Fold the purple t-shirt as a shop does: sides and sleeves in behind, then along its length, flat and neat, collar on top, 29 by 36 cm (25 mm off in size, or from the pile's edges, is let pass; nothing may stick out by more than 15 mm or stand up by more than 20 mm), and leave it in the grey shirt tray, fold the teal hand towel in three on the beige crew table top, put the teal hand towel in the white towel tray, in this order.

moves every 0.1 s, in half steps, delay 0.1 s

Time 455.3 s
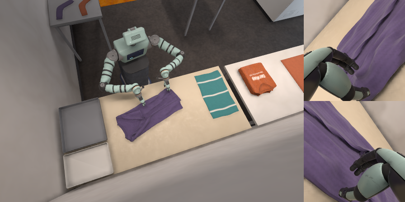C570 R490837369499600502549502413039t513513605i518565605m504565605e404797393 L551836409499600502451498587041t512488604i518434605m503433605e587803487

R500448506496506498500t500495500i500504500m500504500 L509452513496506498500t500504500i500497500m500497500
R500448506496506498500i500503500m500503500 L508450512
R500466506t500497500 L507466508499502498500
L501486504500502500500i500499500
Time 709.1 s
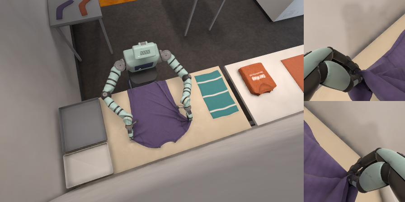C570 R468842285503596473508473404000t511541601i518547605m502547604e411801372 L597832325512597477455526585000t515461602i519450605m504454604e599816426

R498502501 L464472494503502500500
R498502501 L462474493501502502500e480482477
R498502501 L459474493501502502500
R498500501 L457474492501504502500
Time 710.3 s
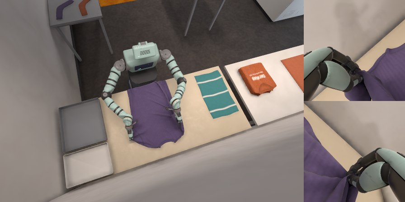C570 R467844284503596473508472404000t511541601i518547605m502547604e411802372 L569822318509598481458521589000t515461602i519450605m504454604e583809412

L454520489
L457524490501500502500
L458528488
L460528490503502500500
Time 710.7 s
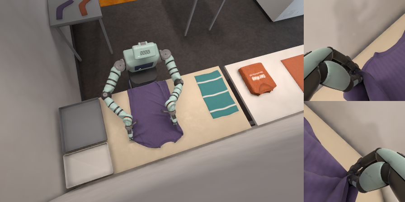C570 R467844284503596473508473404000t511541601i518547605m502547604e411802372 L558829314508598483458518589000t515461602i519450605m504454604e575811409

L464526492
L468524493501500502500
L471524493
L471522493
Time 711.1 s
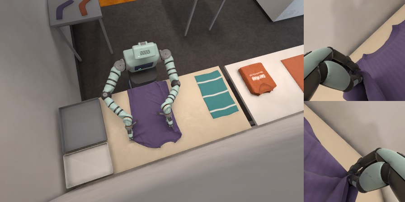C570 R467844284503596473508472404000t511541601i518547605m502547604e411802372 L551835312507599485458517589000t515461602i519450605m504454604e569812407

L471520493501500502500
L474520494
L475522495
L476522497501500502500
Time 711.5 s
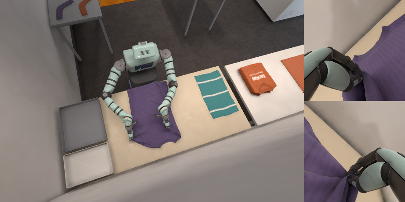C570 R467844284503596473508473404000t511541601i518547605m502547604e411802372 L544841309507599486458516589000t515461602i519450605m504454604e562812405

L479522497
L480522496
L485520497501500502500
L491510502
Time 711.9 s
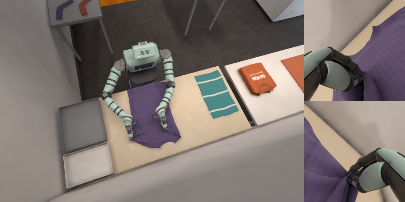C570 R467844284503596473508473404000t511541601i518547605m502547604e411802372 L540847307506599487458514590000t515461602i519450605m504454604e556812404

hold
L501496504
hold
hold
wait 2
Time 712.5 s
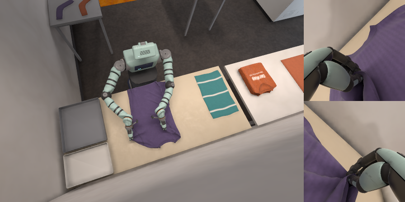C570 R467844284503596473508473404000t511541601i518547605m502547604e411802372 L540847307506599487458514590000t515461602i519450605m504454604e556812404

L502496506
hold
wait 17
L500504506504500502500
L498510504507500502500
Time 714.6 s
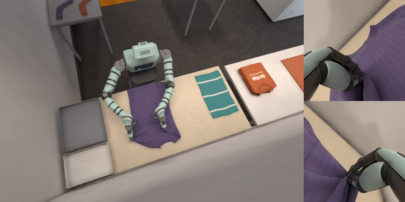C570 R467844284503596473508472404000t511541601i518547605m502547604e411802372 L540847307506599488458514590000t515461602i519450605m504454604e555812404

L500508503508500503500
L498504504508500503500t502474485
L498500504505500503500t501481490i498518492m499505497
L498498504t499498499i498507497m499499500
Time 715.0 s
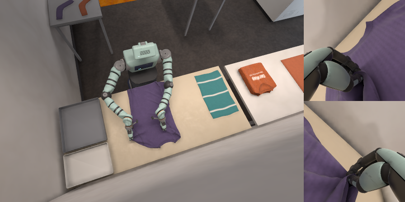C570 R467844284503596473508472404000t511541601i518547605m502547604e411802372 L539849307503600494457506590000t515461602i520450605m504454604e551809403

L498496507501500502500t497512503i498498500m499493502
L498496507503500500500i497499500m500495502
L500496506503500500500t498517502i499493500m500490501
L500496506501500502500t499506500i500498500m500497500
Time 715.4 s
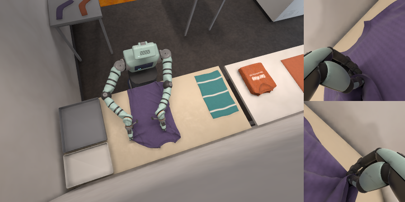C570 R467844284503596473508473404000t511541601i518547605m502547604e411802372 L539850307502600496457505590009t513471604i518449605m503449605e549807403

L498496507503500503500t500507500i500494500m500494500
Lt500501500i500498500m500498500
L499494508503500500500t500506500i500493500m500493500
L499496508t500502500i500498500m500498500
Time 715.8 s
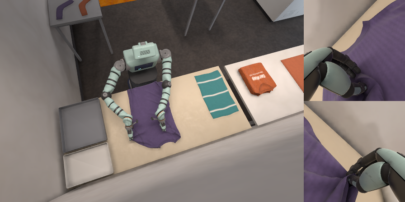C570 R467844284503596473508473404000t511541601i518547605m502547604e411802372 L538849307501600498457502590023t512479605i518443605m503443605e546805402

L499496508501500502500t500507500i500493500m500494500
L502494509501500502500t501509500i500491500m500492500
L502484509501502502500
R501494504 L501472510t500505500
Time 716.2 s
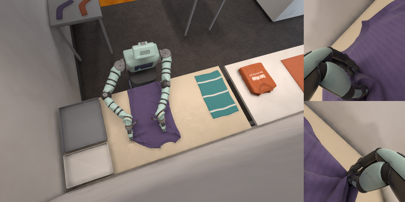C570 R467844284503596473508473404000t511541601i518547605m502547604e411802372 L538848307500600500458500591040t513487605i518434605m503434605e545803402

R508488506 L501458510500504500500t500502500
R515478508500498500500 L502448509
R526468512503498500500 L503448510500502500500
R537460516503498500500 L502456511500504500500m500499500
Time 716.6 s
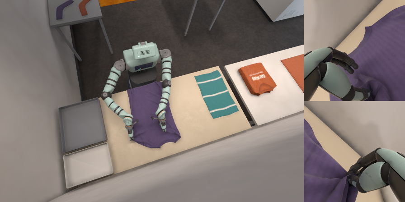C570 R470841285503596474509473404000t511541601i518547605m502547604e412801371 L538839307500600500460500592044t513489605i518433605m503433605e547800402

R544454518501498502500 L507466515500504500500
R548452519501498502500 L516472518500504500500
R551452520503498500500 L525476526500506500500e552514503
R550456518503498500500 L536476535500506500500t500501500i500499500
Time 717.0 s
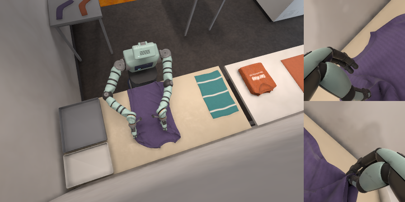C570 R479832288503597475511475404000t511541601i518547605m502547604e418797369 L540833309500600499463501593044t513489605i518433605m503432605e556802402

R550464518503498500500 L548478543501506502500
R547468518503498500500 L554478548501506502500
R547470518e542484493 L560480554501506502500
R548470519500498500500 L565480558m500499500
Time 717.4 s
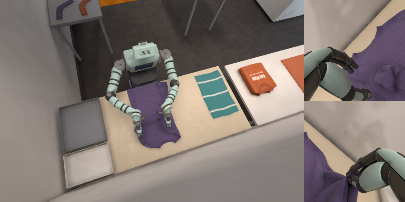C570 R491825292503597477512477403000t511541601i518547605m502547604e425793368 L552828320500600499468501595045t513490605i518432605m503432605e573809407

R550472518501496502500 L569480559503504500500
R551478517503496500500 L569482562503506500500i500499500
R548484517 L569484562500506500500
R546490516502498499500 L566486562500506500500t500501500
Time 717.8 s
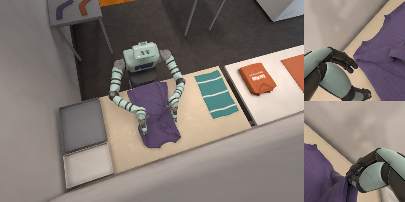C570 R501820295503598479515478403000t511541601i518547605m502547604e434791367 L565825331500600499471501596046t513490605i518431605m503431605e589814417

R546496516 L563486562503506500500
R546504516503500500500 L558488558503506500500
R544514515 L551490554503504500500
R544522515 L543492550503504500500m500499500
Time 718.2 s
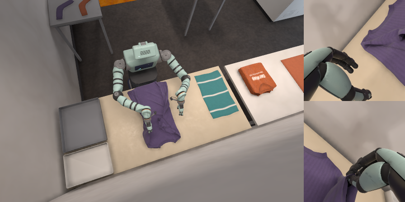C570 R513822299503598481515481403000t511541601i518547605m502547604e443792368 L580823346501600499475501597047t513491605i518431605m503431605e601816428

R541526515500500500500 L532492544501506502500
R540528513503500500500 L521494537501506502500
R537528513 L512496532
R536526514 L506496529
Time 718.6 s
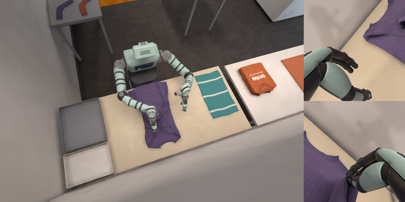C570 R521828301503598482515482403000t511541601i518547605m502547604e452795369 L585822353500600499479501598047t513491605i518431605m503430605e607817435

R534524513502500499500 L505496527
R532522512 L502496527
R530520511501500502500 L501496526
R529520509 L501496526
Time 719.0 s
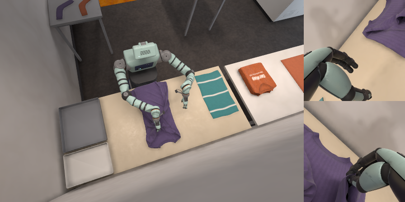C570 R530835303502599484515484403000t511541601i518547605m502547604e460797371 L587822360500600499479501598047t513491605i518431605m503430605e610817440

R528520511 L499496527
R526520512502500499500 L498496525
R525520510 L497496524
R523520509 L495496522
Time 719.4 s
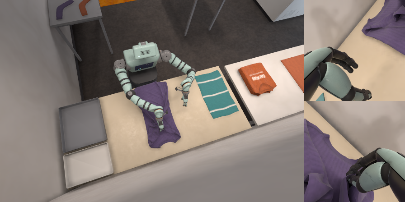C570 R537840305503599485515485402000t511541601i518547605m502547604e468800375 L587822365500600500479500598047t513491605i518431605m503430605e612816444

R523520509502500499500 L493496522
R519518510 L491498521
R509510508500500500500 L495496512
hold
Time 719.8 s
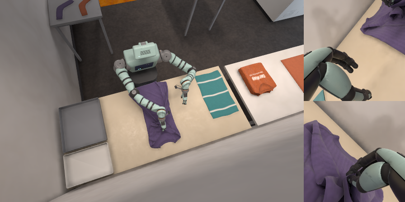C570 R542845306503599486515486402000t511541601i518547605m502547604e475801379 L586822369500600500479500598047t513491605i518431605m503430605e614816447

hold
hold
hold
hold
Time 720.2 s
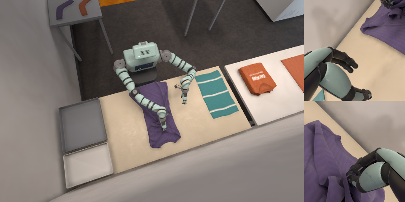C570 R542845306503599486515486402000t511541601i518547605m502547604e475801379 L586822369500600500479500598047t513491605i518431605m503430605e614815447

R494496505 L496496501
R491496505 L494496500
hold
hold
hold
